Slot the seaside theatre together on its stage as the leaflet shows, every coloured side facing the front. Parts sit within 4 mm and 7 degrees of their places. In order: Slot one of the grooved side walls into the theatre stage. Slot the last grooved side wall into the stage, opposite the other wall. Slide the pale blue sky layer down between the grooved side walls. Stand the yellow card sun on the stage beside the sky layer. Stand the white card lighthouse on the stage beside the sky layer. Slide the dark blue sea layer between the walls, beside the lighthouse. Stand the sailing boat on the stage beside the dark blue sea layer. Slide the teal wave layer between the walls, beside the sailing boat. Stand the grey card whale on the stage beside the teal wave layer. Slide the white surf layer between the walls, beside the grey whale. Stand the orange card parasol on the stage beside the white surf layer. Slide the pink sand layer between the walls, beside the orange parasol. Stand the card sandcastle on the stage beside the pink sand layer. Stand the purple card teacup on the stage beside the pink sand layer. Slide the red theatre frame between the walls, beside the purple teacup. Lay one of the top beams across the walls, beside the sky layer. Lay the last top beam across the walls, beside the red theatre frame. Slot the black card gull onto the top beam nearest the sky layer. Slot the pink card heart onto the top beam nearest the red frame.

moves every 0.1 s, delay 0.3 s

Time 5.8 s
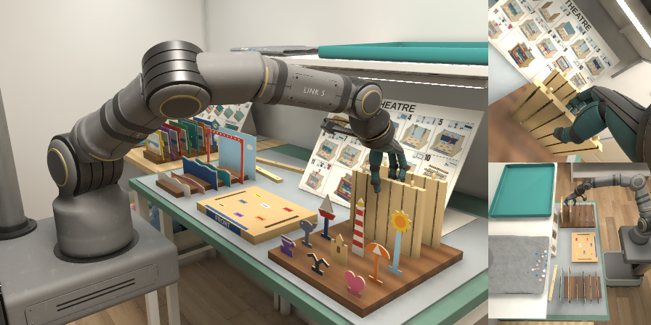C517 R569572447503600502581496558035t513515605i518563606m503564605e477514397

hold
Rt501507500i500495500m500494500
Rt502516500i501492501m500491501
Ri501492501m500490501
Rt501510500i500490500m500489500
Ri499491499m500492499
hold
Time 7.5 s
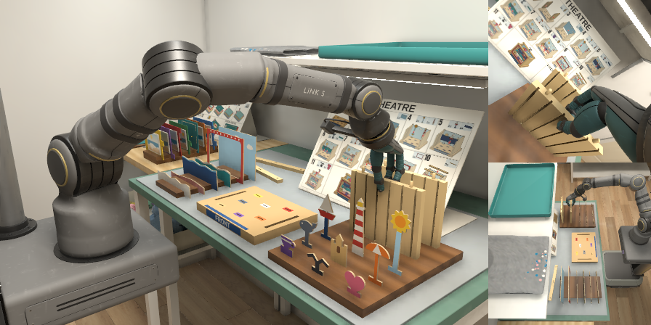C517 R569572447503600502581496558007t513528605i517548605m504547605e477514397

R501499501
hold
hold
R500499500
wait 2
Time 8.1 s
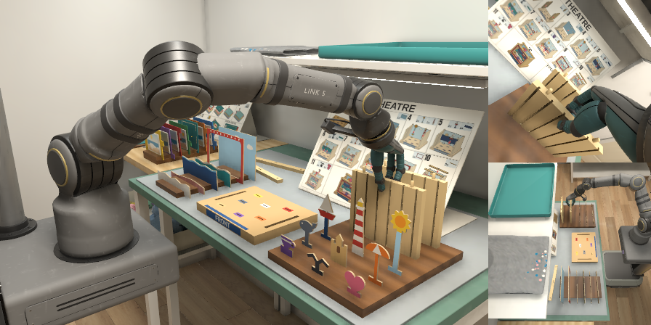C517 R569572447503600502581496558007t513528605i517548605m504548605e477514397

R500497500
R500495500
R500491500
R500487500
R500484500
R499483500
R500487500
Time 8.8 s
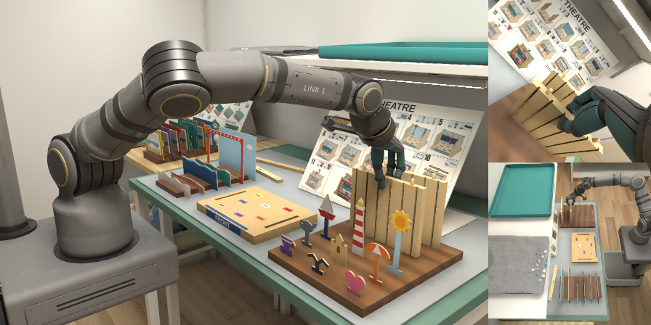C517 R569571447503600502581496558007t513528605i517548605m504548605e477514397

hold
hold
R500499501
hold
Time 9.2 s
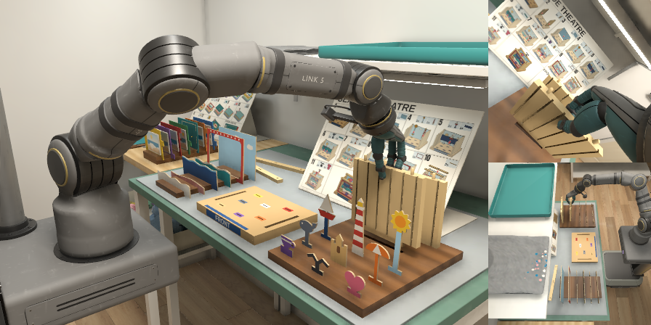C517 R569566447503600502581496558007t513529605i517548605m504548605e476512397

hold
R493497506500496500500
R485494513500491500500
R475491523500486499500
R469491529499482499500
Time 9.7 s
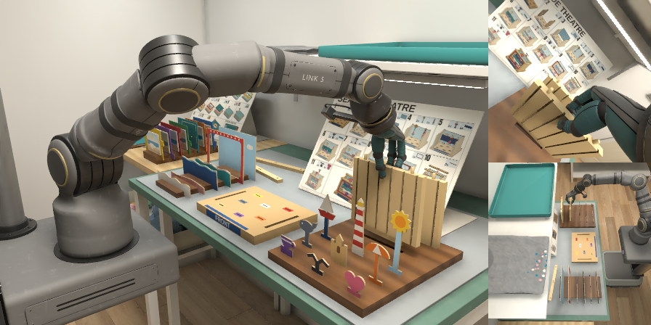C517 R569566447503600502581496558007t513529605i517548605m504548605e476512398

R463491534499479499500e494498493
R460492537499478500500
R459492538500477500500
R458492539500477500500
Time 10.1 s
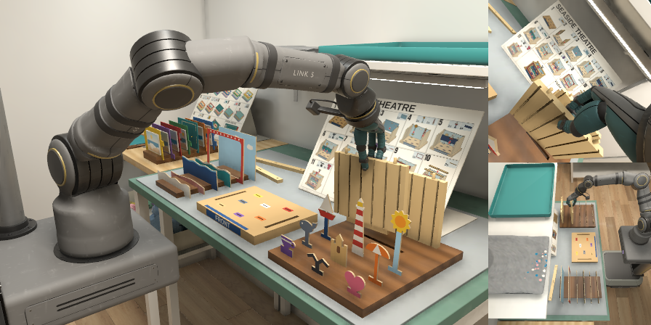C517 R560563456504600502570496571007t513529605i517548605m504548605e474511396

R458493539500477500500
R457494539500477500500
R457495539500476499500
R458496538500476499500e509507504
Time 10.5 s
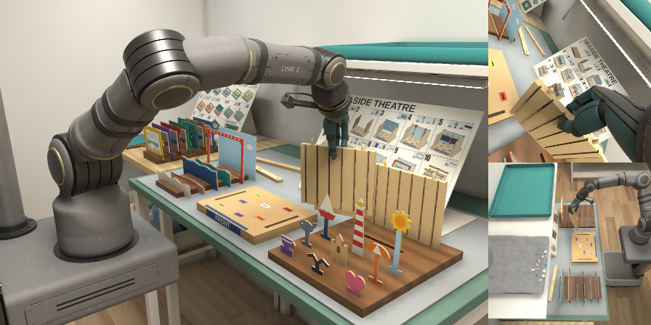C517 R546561469504600502548496588007t513529605i517548605m504548605e473510395

R458498536500477499500
R458500535500477500500
R458501532500477500500
R458502531500477500500
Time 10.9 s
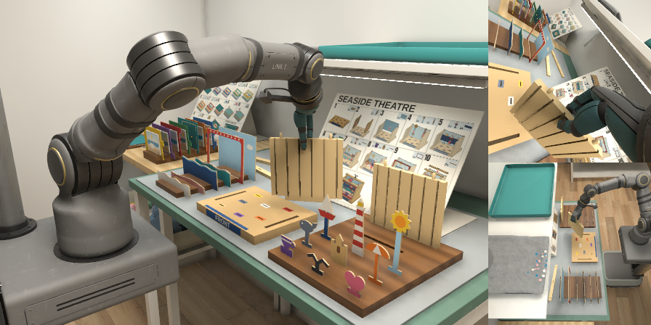C517 R531559483504600503521496598007t513529605i517548605m504548605e474511396

R459502529500477499500
R459502528499477499500
R460502527499477499500
R461502527500477500500
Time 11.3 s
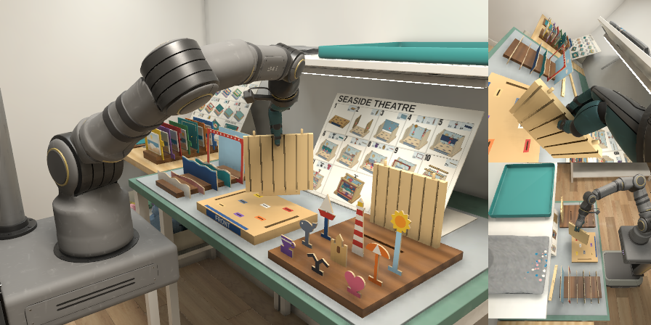C517 R516560494504600504493496600007t513529605i517548605m504548605e478513399

R461502527500477500500e515511522
R462502526500478500500
R466502523500480499500
R471502520500482499500
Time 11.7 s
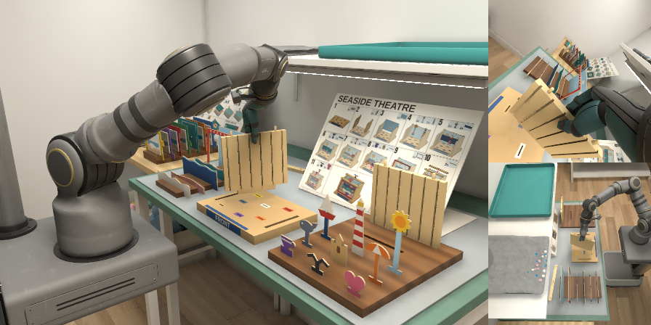C517 R502561504504600504466497594007t513529605i517548605m504548605e482515405

R476502516500485500500
R482503513500489500500
R489506508500493500500
R494509504
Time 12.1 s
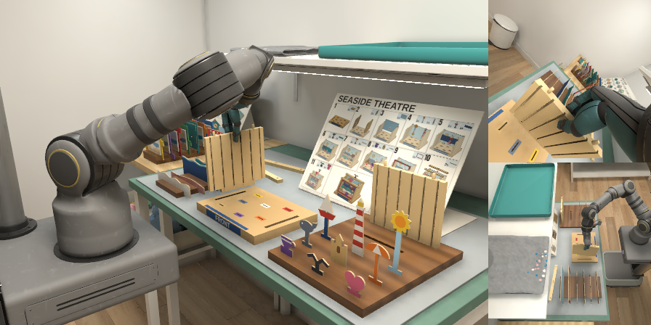C517 R491562512504600505444498583007t513529605i517548605m504548605e487518413

R498510501
R499510500
R500506499
hold
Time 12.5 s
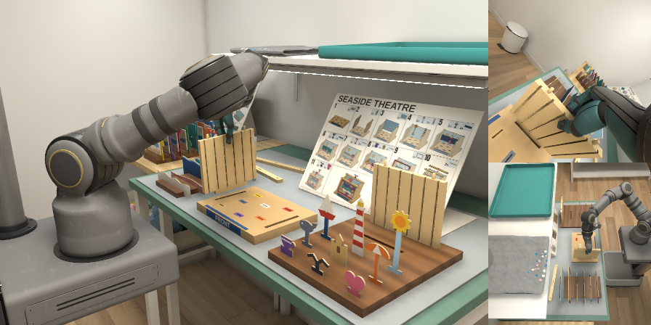C517 R487564515504600505438498578007t513529605i517548605m504548605e488520418

hold
hold
hold
hold
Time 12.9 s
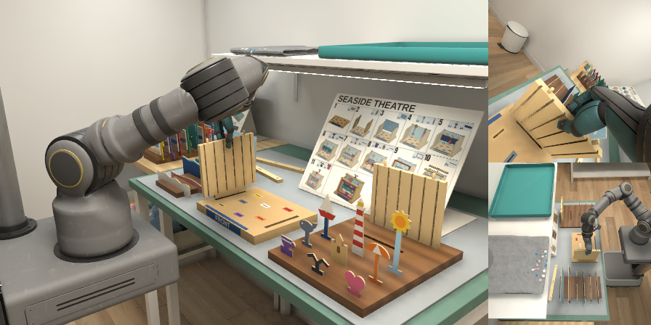C517 R487567515504600505438498578007t513529605i517548605m504548605e488520417

hold
R501500500
R503500500
R504501500
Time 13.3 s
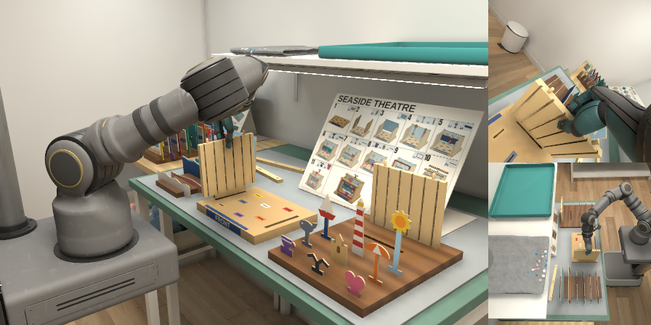C517 R487567515504600505438498578007t513529605i517548605m504548605e488520417

R503501500
R501502499
R500502499
R499501499
R497501499500499499500
